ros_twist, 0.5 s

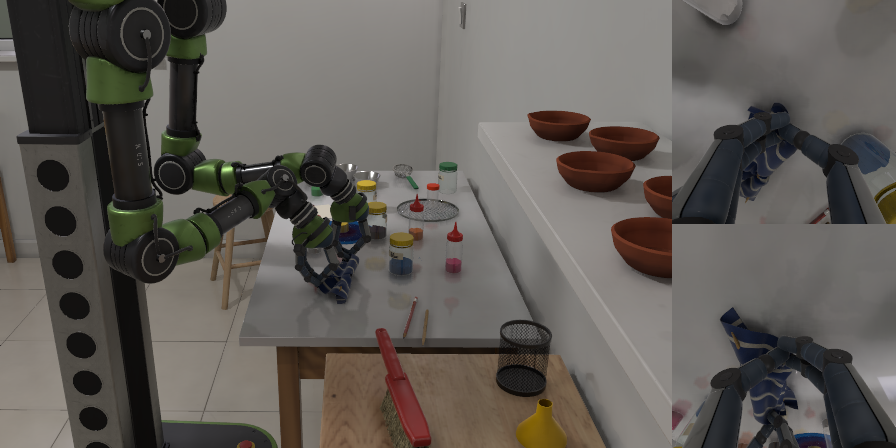R 362 57 33, 9 10 -99, -97 21 -6, 0, tips 0 -3 141, 12 2 143, -12 6 145. L 424 187 38, 0 0 -100, 97 23 0, 0, tips 0 3 141, 12 -2 143, -12 -8 145. Base. Camera 507 -1347 728, -7 93 -37, 100 7 -1

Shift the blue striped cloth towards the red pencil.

right_twist: {linear: {x: -0.006, y: -0.023, z: 0.001}, angular: {x: -0.02, y: 0.01, z: 0.02}}
right_gripper: {position: 0.000}
right_thumb: {thumb_x: 0.000, thumb_y: 0.000, thumb_z: 0.000}
right_index: {index_x: 0.000, index_y: 0.000, index_z: 0.000}
right_middle: {middle_x: 0.000, middle_y: 0.000, middle_z: 0.000}
left_twist: {linear: {x: -0.010, y: -0.018, z: -0.002}, angular: {x: 0.00, y: 0.00, z: -0.02}}
left_gripper: {position: 0.000}
left_thumb: {thumb_x: 0.000, thumb_y: 0.000, thumb_z: 0.000}
left_index: {index_x: 0.000, index_y: 0.000, index_z: 0.000}
left_middle: {middle_x: 0.000, middle_y: 0.000, middle_z: 0.000}
cmd_vel: {linear: {x: 0.000, y: 0.000}, angular: {z: 0.000}}
